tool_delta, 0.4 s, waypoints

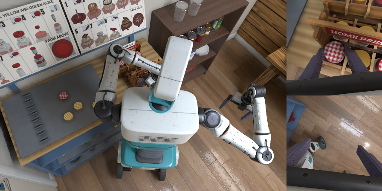R 620 1047 476, 0 100 0, 84 0 -54, 128. L 74 1125 726, -46 84 30, 56 1 83, 57. Base. Camera 2054, 7 88 48, 100 -8 0

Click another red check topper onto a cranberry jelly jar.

R500500499 L498500503500499500491
